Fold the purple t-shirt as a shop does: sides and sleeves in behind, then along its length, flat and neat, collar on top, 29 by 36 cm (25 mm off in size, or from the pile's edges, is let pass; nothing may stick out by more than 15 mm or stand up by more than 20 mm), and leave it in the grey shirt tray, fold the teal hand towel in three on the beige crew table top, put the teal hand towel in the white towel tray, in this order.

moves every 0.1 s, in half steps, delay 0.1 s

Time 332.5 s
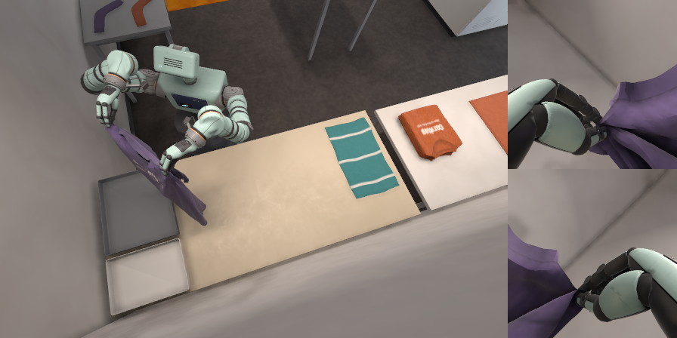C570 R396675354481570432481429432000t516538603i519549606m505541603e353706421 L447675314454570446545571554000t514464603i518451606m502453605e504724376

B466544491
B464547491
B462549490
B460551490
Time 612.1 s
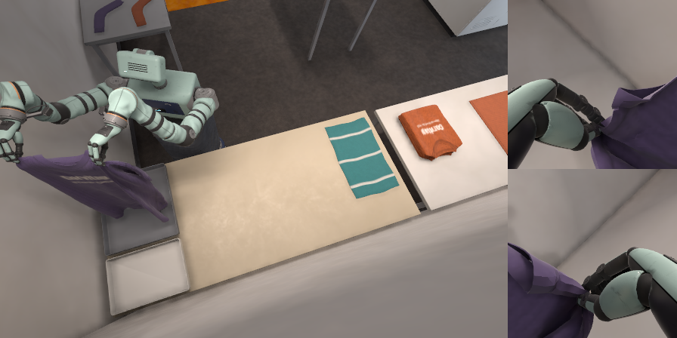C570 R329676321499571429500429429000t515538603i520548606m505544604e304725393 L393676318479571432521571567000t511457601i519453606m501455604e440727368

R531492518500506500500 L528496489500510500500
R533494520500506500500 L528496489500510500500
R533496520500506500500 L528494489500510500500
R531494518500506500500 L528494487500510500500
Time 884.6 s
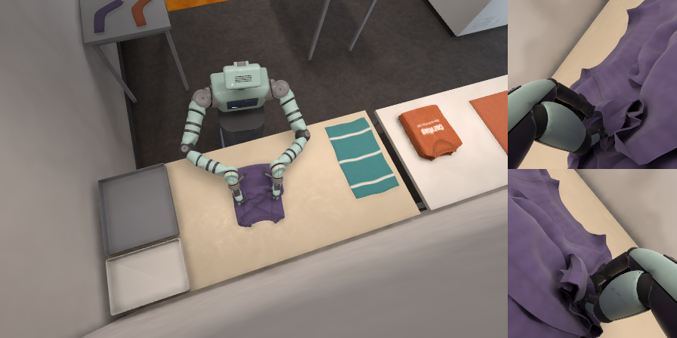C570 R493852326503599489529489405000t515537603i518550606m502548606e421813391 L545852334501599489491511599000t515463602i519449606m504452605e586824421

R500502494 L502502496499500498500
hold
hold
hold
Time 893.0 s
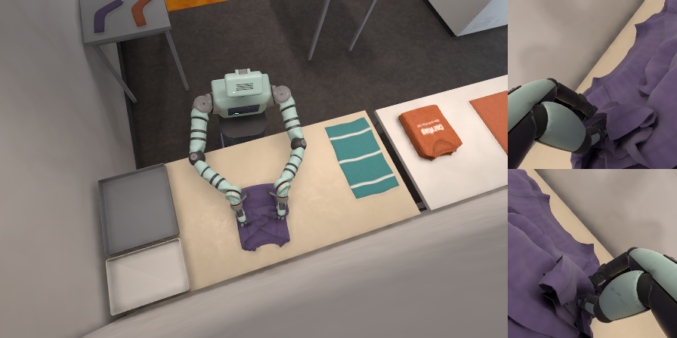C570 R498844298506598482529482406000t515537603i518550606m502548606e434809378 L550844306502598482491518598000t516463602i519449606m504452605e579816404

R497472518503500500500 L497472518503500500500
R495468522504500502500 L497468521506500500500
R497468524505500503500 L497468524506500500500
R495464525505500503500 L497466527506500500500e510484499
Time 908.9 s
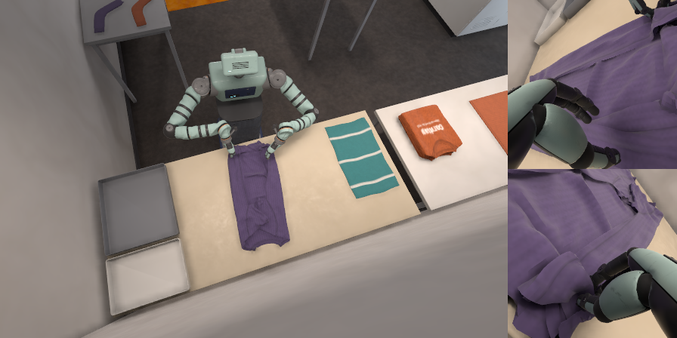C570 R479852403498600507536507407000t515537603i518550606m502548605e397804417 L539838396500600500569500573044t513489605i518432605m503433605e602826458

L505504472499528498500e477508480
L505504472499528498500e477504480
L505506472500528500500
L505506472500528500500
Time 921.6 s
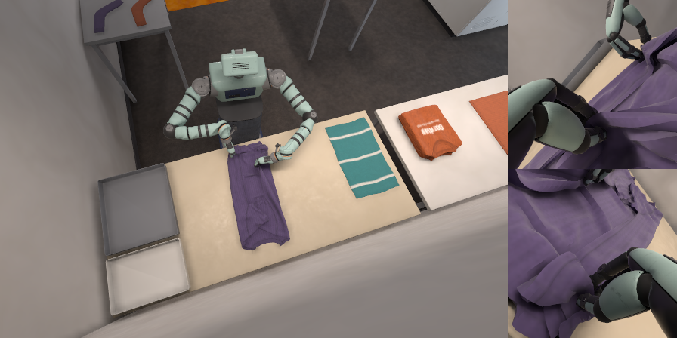C570 R479851403498600507536507407000t515537603i518550606m502548605e397804417 L519845381462592489589540524000t513464603i517451605m503454604e599812449

hold
hold
hold
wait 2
L500502503500500497500
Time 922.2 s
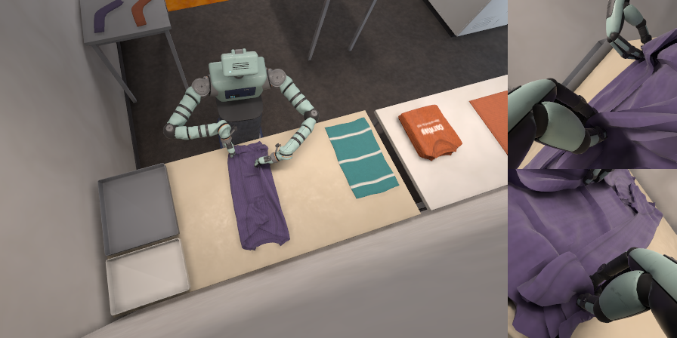C570 R479851403498600507536507407000t515537603i518550606m502548605e397804417 L519845381462592489589540524000t513464603i517451605m503454604e599811449

L501504502502500493500
L501506502503500492500
L503506503502500493500
L503504503501500492500
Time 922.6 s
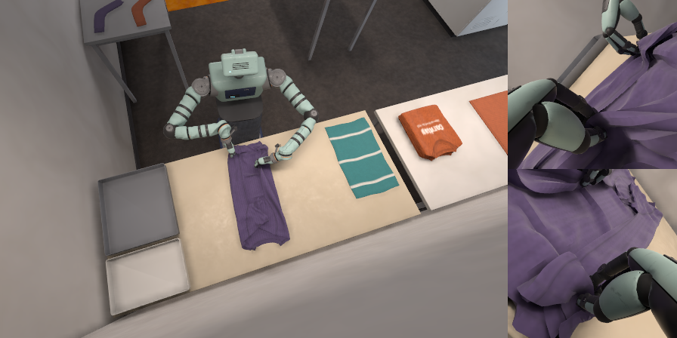C570 R479851403498600507536507407000t515537603i518550606m502548605e397804417 L520847381466594491591535524000t513464603i517451605m503454604e598810448

L503504503501500492500
L505504503502500493500
L507504505503500495500
L507504505502500496500
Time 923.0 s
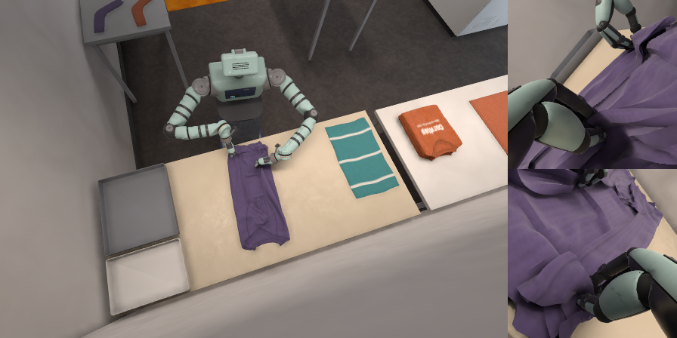C570 R479851403498600507536507407000t515537603i518550606m502548605e397804417 L522849381472596493592529525000t513464603i517451605m503454604e598808447

L508504503500500494500
L511504504500500494500
L511502504500500494500
L512502505500500494500
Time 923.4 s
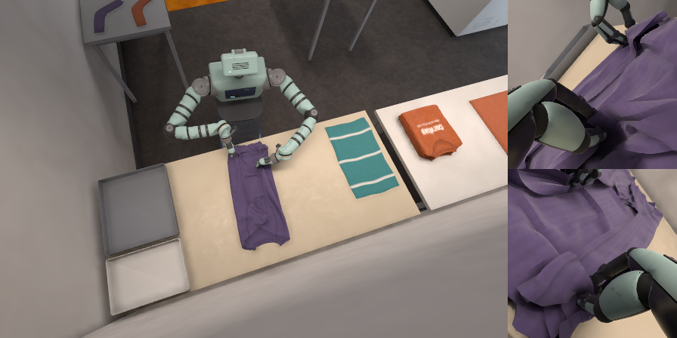C570 R479851403498600507536507407000t515537603i518550606m502548605e397804417 L524850382475597493593525525000t513464603i517451605m503454604e599808448

L512502505500500494500
L514502504503500495500
L514502504503500495500e499492498
L508500503e499494498
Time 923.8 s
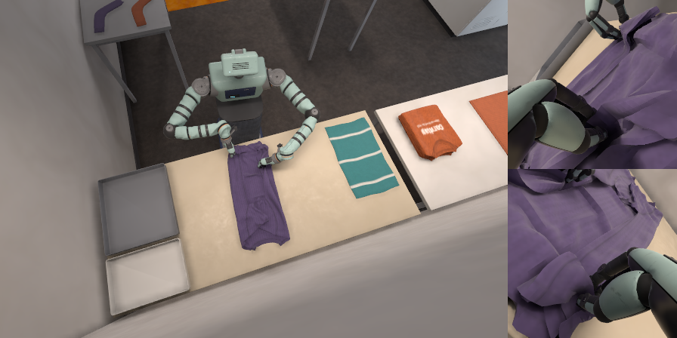C570 R479851403498600507536507407000t515537603i518550606m502548605e397804417 L527852382480598495594521525000t513464603i517451605m503454604e600806448

L503498503
hold
hold
L498500501502500493500
L497502503503500485500
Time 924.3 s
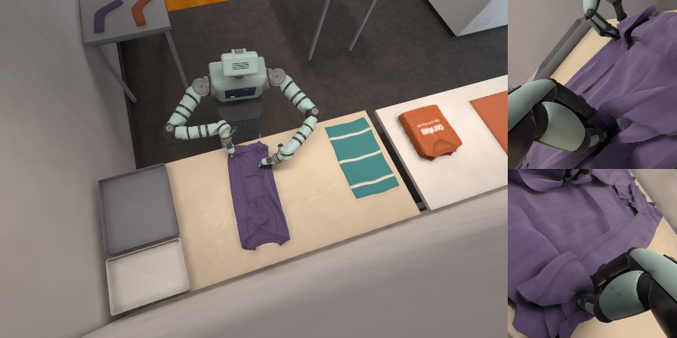C570 R479851403498600507536508407000t515537603i518550606m502548605e397804417 L528852382480598495595520525000t513464603i517451605m503454604e599805448

L497500503503500482500
L497498503504500483500
L498498501504500489500t501489496i500510496m500503499
L498500501500500494500t500500499i500503498m500499500
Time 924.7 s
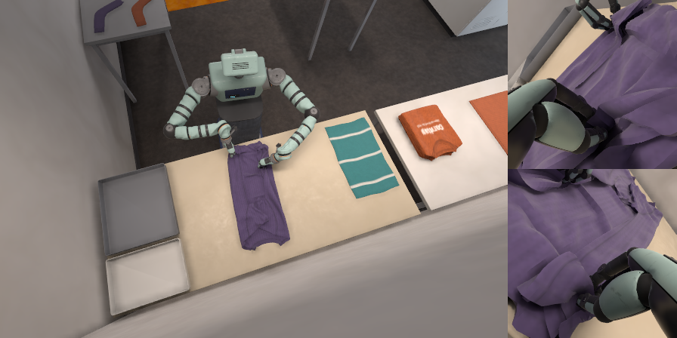C570 R479851403498600507536507407000t515537603i518550606m502548605e397804417 L527853382492600498596508526000t513464603i517451605m503454604e597801445

L498498501500500497500t500509501i501496500m500494501
L497496503t499508501i500498500m500496501
L496498501t500514501i500492500m500491501
L494498500500500497500t500506501i500497500m500497501
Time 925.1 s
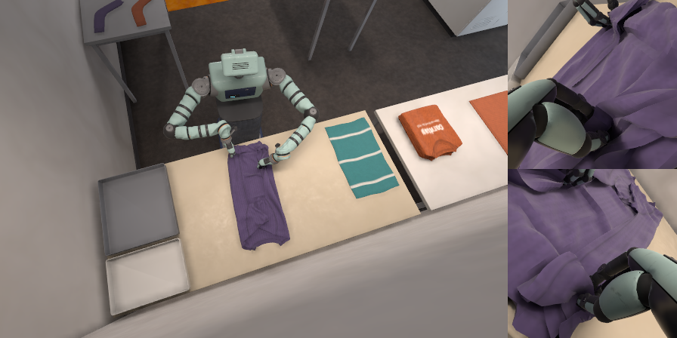C570 R479851403498600507536508407000t515537603i518550606m502548605e397804417 L527853382494600499596506526009t513471604i518449605m503450605e596801444

L494496500t500508500i500493500m500493500
L494496502t500502500i500498500m500497500
L494498502500500497500t500507500i500493500m500493500
L493498501t500502500i500498500m500498500
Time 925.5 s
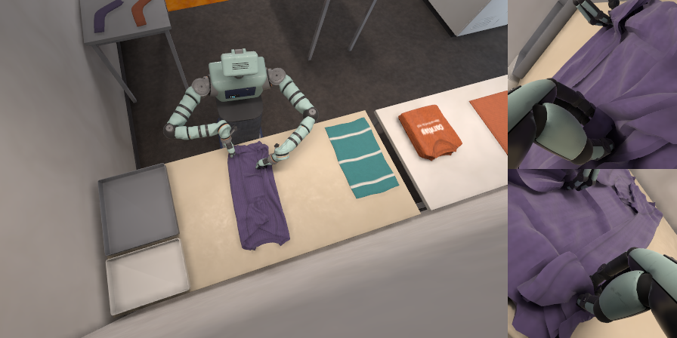C570 R479851403498600507536507407000t515537603i518550606m502548605e397804417 L526853382496600499597504526023t513478604i518443605m503443605e595800443

L493498501t500507500i500493500m500493500
L496496501500500497500t500502500i500498500m500498500
L496496501t500507500i500493500m500493500
L494496502t500502500i500498500m500498500
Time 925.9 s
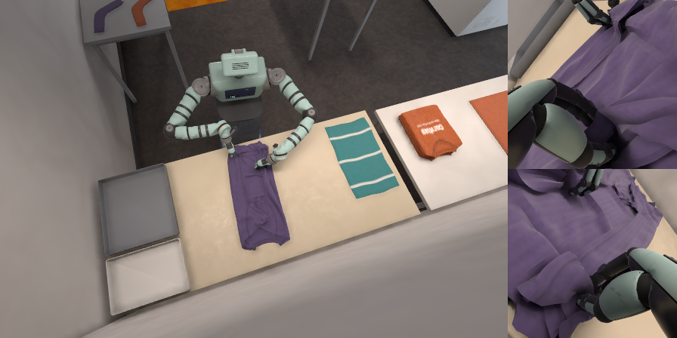C570 R479851403498600507536507407000t515537603i518550606m502548605e397804417 L525853382498600500597502526033t512484604i518437605m503437605e593800442

L494498502500500497500t500507500i500493500m500493500
Lt500502500i500498500m500498500
L497496503t500507500i500494500m500494500
L498496504502498499500t500502500i500499500m500499500
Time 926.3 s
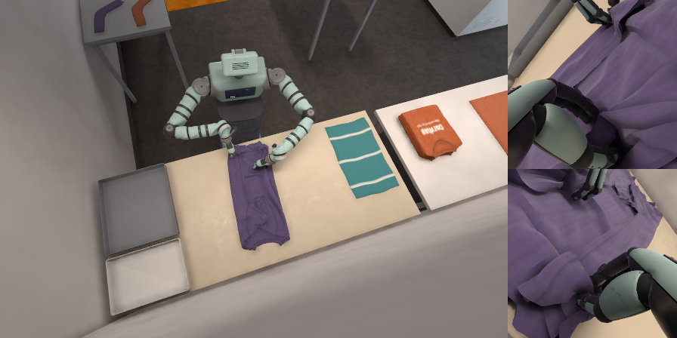C570 R479851403498600507536507407000t515537603i518550606m502548605e397804417 L524853381499600500597501526044t512489604i518432605m503432605e593799442

L498494504502494499500t500507500i500494500m500494500
L498490504500492500500t500502500i500498500m500498500
L501484504498490501500t500506500i500494500m500494500
L502476506498490501500t500502500i500498500m500498500
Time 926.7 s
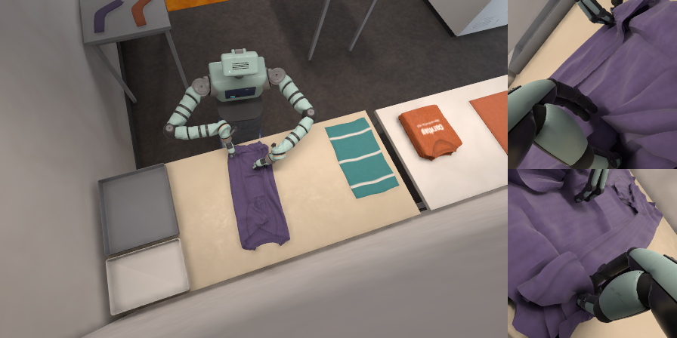C570 R479851403498600507536507407000t515537603i518550606m502548605e397804417 L523852382499600500595501531055t512494605i518427605m503427605e593797442

L502472506499490498500t500503500i500498500m501498500
L501470504500488500500t501501500e501474502
L504466505500488500500
L504462507500490500500t500499500i500501500
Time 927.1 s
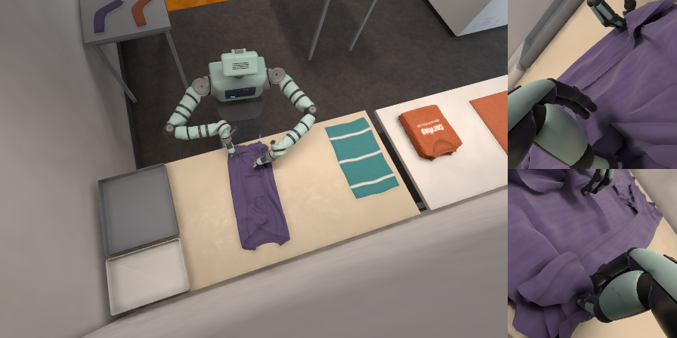C570 R479851403498600507536507407000t515537603i518550606m502548605e397804417 L524846383500600500592500539059t513497605i518425605m504425605e595791444

L505462506500490500500t500499500m500501500
L505464506500490500500
L502478506
L500490503
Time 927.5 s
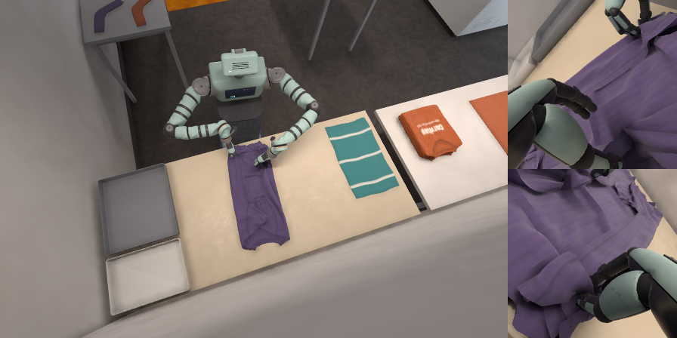C570 R479851403498600507536507407000t515537603i518550606m502548605e397804417 L525839383500600500589500545057t513496605i518426605m504426605e597787445

hold
hold
L500496516500486500500
L502496527498474501500
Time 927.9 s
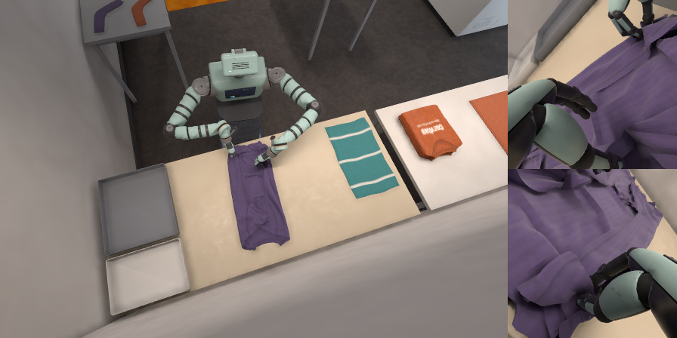C570 R479852403498600507536508407000t515537603i518550606m502548605e397804417 L525839385500600500587500549057t513496605i518426605m504426605e597786446

L503494531498472501500t500495500i500504500m500502500
L503494534498472501500t500498500i500502500
L502494533498472501500t500494500i500504500m500502500
L502494533498472501500t499500500i501500500
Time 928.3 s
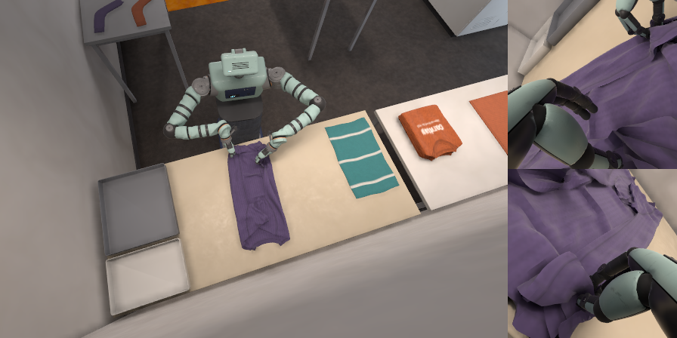C570 R479851403498600507536507407000t515537603i518550606m502548605e397804417 L526838391499600498574502567052t513493605i518429605m504428605e601780451

L503494531498472501500t500501500i500499500
L500496531498470501500t500501500i500499500
L502496533500470500500e500482506
L502494533500472500500
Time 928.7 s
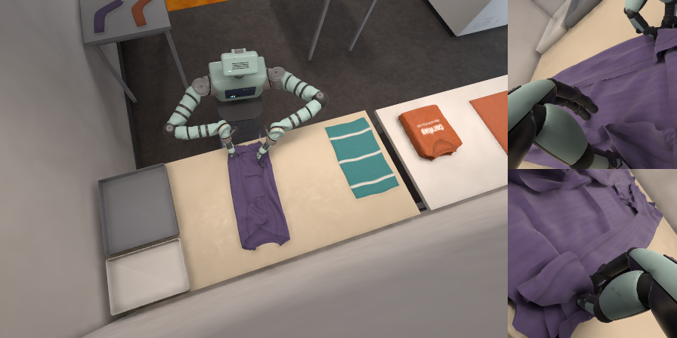C570 R479851403498600507536508407000t515537603i518550606m502548605e397804417 L526838397499600496559504580052t513493605i518428605m504428605e603776454

L502494530498472501500t500495500i500503500m500502500
L502494530498470501500t500499500i500502500
L502494533498470501500t500495500i500504500m500502500
L502494533498472501500t500501500i500501500m499500500
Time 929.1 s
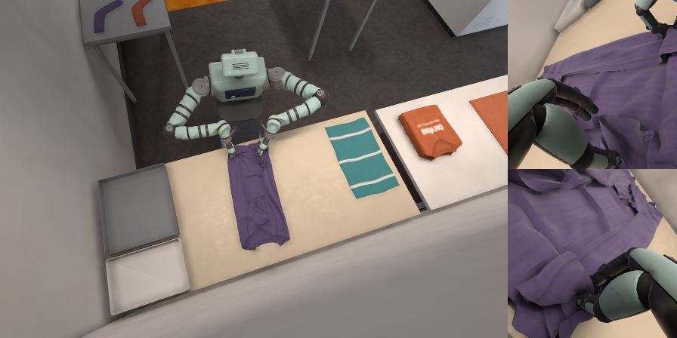C570 R479851403498600507536508407000t515537603i518550606m502548605e397805417 L527837404499600495540505592048t513490605i518430605m504430605e603774455

L502496530498472501500t500501500m500501500
L502496530498472501500t500501500
L500494531498472501500
L502494530500472500500m500501500
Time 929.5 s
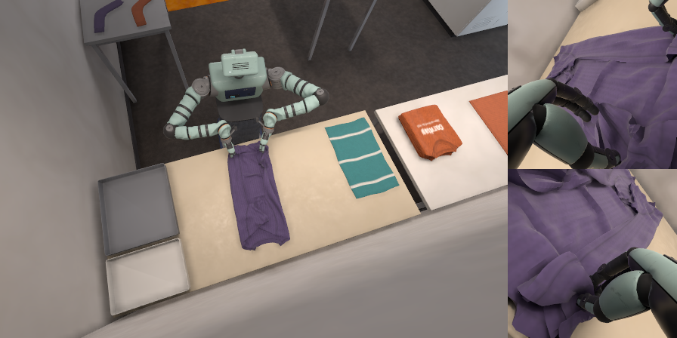C570 R479851403498600507536508407000t515537603i518550606m502548605e397805417 L527836411499600493516507598047t513490605i518431605m504430606e601772454

L500496518500484500500
hold
L500498503
hold
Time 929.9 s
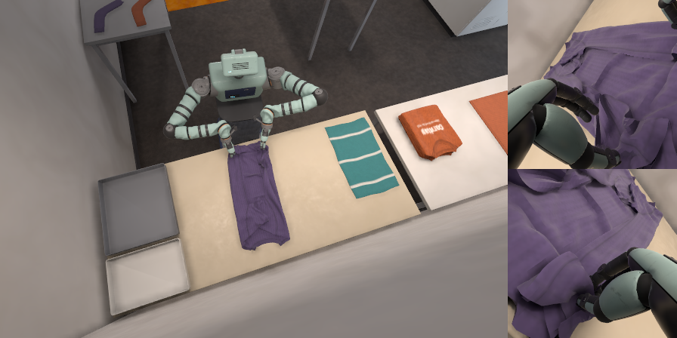C570 R479851403498600507536508407000t515537603i518550606m502548605e397805417 L527836413499600493509507599046t513490605i518431605m504431606e600771453

L500498503
L493504504502504499500
L485512505504508499500
L485514505504512499500
L485514505503512500500
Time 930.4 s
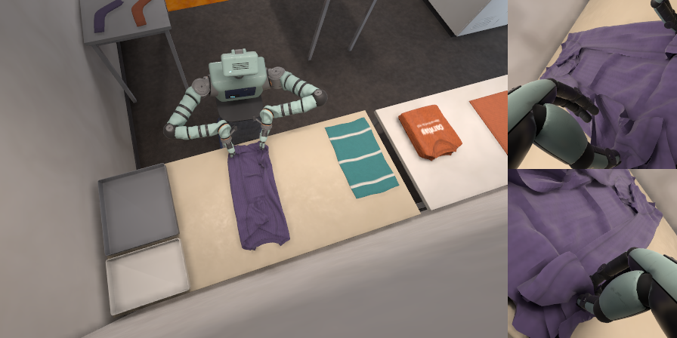C570 R479851403498600507536507407000t515537603i518550606m502548605e397805417 L525839414500600495515505599046t513490605i518431605m504431606e599773451

L484512506503512500500
L484512506503512500500
L483514504503512500500
L484514503503512497500
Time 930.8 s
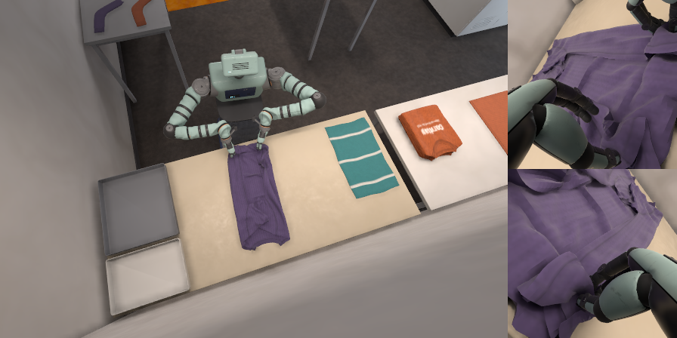C570 R479851403498600507536507407000t515537603i518550606m502548605e397805417 L521842414499600498524502597046t513490605i518431605m504431606e598776449

L485514505504512499500
L485512507503510500500
L491506505
L497500503500502500500
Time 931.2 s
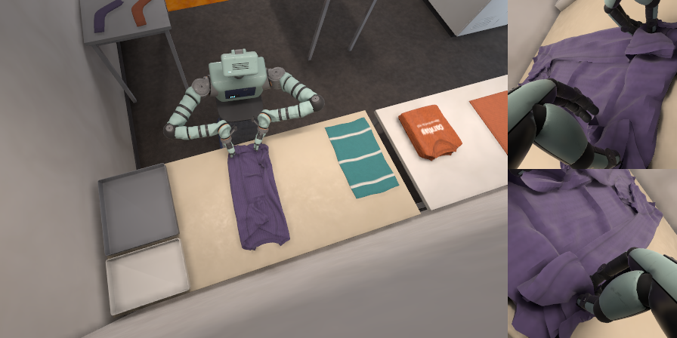C570 R479851403498600507536508407000t515537603i518550606m502548605e397805417 L519845415500600500530500595046t513490605i518431605m504431606e596778447

hold
hold
L497502503500496500500t500498500i500502500m500502500
L494508502500494500500t500496500i500503500
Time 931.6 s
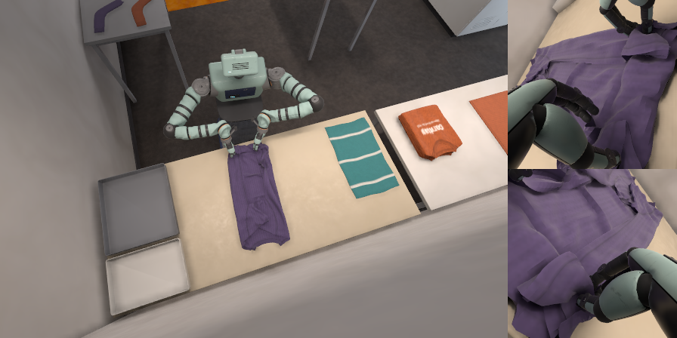C570 R479851403498600507536507407000t515537603i518550606m502548605e397805417 L518846415500600500530500595046t513490605i518431605m504431606e596778446

L494510502500494500500t500498500i500502500m500502500
L495512504500494500500t500497500i500502500
L497512503t501490498i500507499m500505499
L500514503t500498500i500502500m500501500
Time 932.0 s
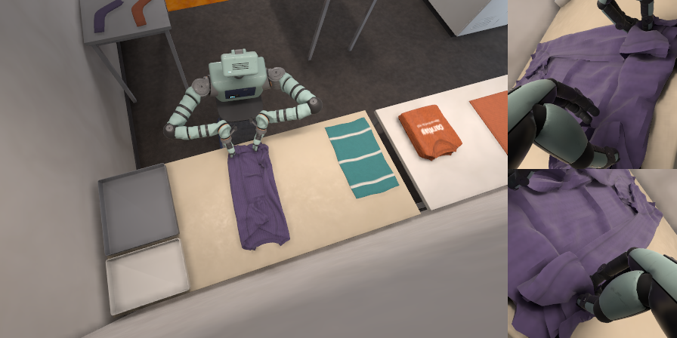C570 R479851403498600507536508407000t515537603i518550606m502548605e397805417 L517849415500600500526500597040t513487605i518434605m504433606e594780444

L500514503t500491499i500506499m500504499
L500514503t499503500i500498500m499500500
L500510503t500503500
L500506503
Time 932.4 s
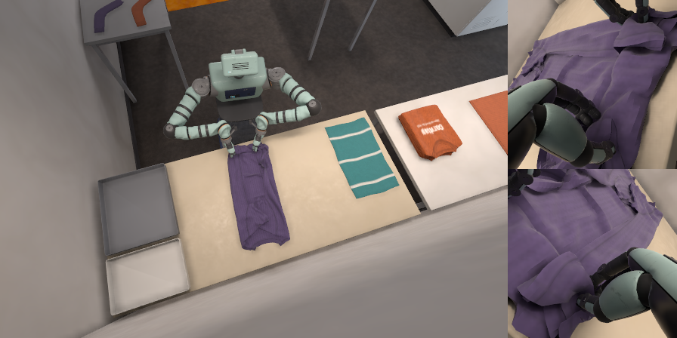C570 R479851403498600507536507407000t515537603i518550606m502548605e397805417 L517852415500600500526500597032t513482604i518438605m503436605e594783443

Lm500499500
hold
Lt500499500i500502500m501502500
L500498500t500493500i500504500
Lt501485498i500508499m500505499
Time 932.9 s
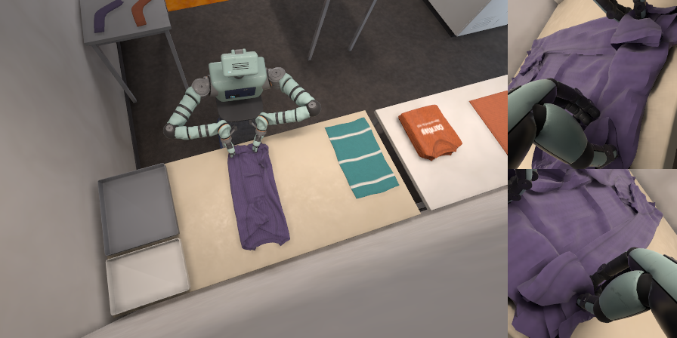C570 R479851403498600507536507407000t515537603i518550606m502548605e397805417 L517853415500600500526500597033t513483604i518438605m504437605e594784443

Lt501479495i499512498m500507499
Lt501483495i499511497m500507498
Lt500491497i500507498m500506499
Lt500499500i500502500
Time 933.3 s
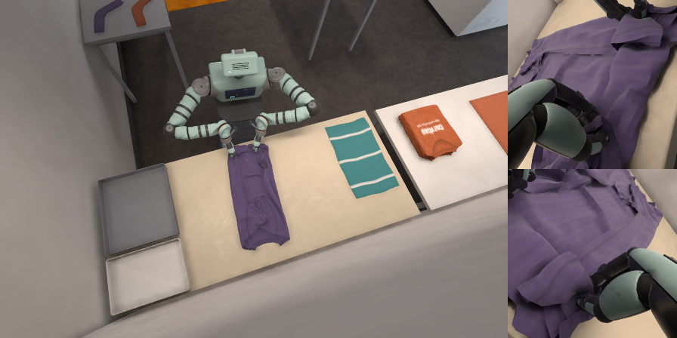C570 R479851403498600507536507407000t515537603i518550606m502548605e397805417 L517853415500600500526500597005t514464600i517449603m504444603e594784443

L498496501t500502502
L499496498t500500501i500502500m500502500
Lt500494499i500505499m500504500
L500498500t501492498i500506499m500504500
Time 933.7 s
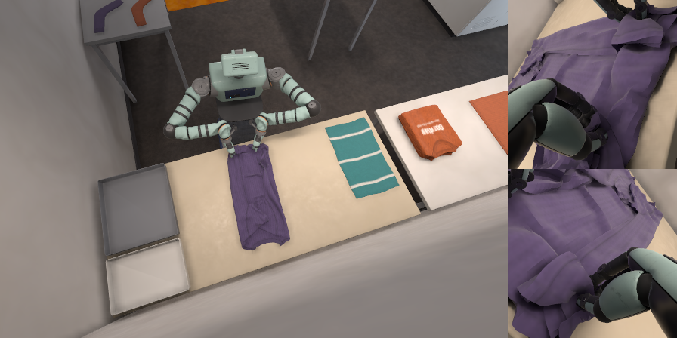C570 R479851403498600507536507407000t515537603i518550606m502548605e397805417 L517853415500600500526500597005t514466602i517450603m503447604e594784443

L499498498t501491496i500507498m500505499
Lt501490496i500508498m500505499
L500496500i500509498m500505499
L500496500t501489495i499509497
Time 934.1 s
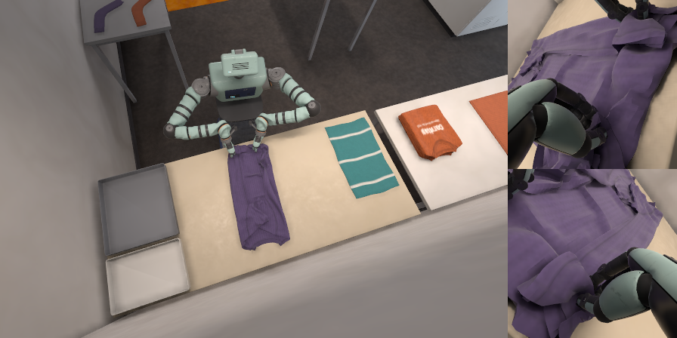C570 R479851403498600507536507407000t515537603i518550606m502548605e397805417 L517853414500600500526500597002t514465602i518451604m503450604e593784443

Lt501487495i499509497m500505499
L498498501i499510497
Li500510496
Lt501486494i500511496m501505498
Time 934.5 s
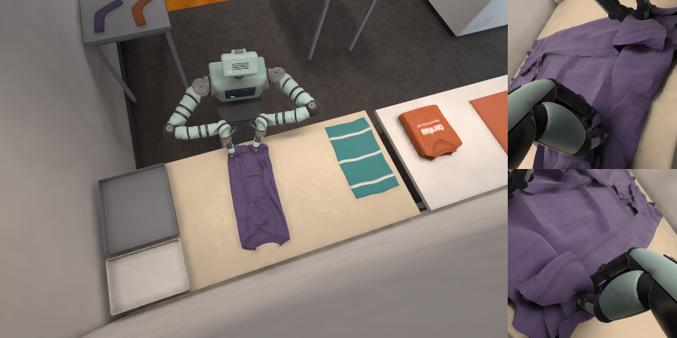C570 R479851403498600507536507407000t515537603i518550606m502548605e397805417 L517853414500600500526500597001t514465603i518452604m504452604e593784443

Lt501485494
hold
hold
Lm500505498
Li499512496
hold
Li499512495
Lt501484493m500505498
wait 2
L500490503
L498484504e496486501
L498482504
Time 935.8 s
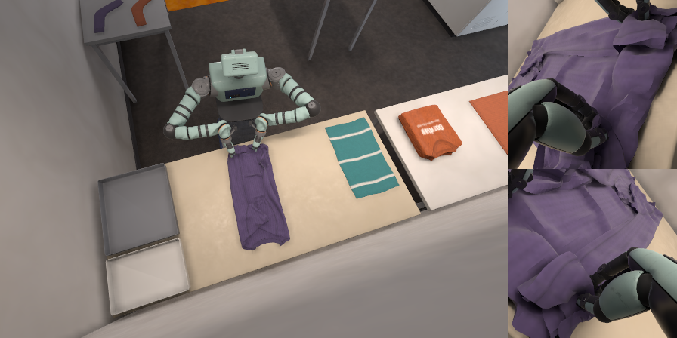C570 R479851403498600507536507407000t515537603i518550606m502548605e397804417 L517852414500600500526500597001t514466603i517452605m504452605e593782443

L498482504
L500484506
L500482506
L497482505
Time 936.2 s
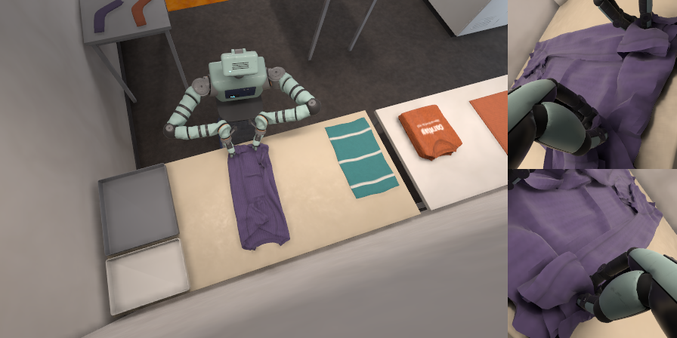C570 R479851403498600507536508407000t515537603i518550606m502548605e397804417 L516849414500600500526500597001t514466603i517452605m504452605e593779444

L497482505
L498482507
L500484506
L500490503
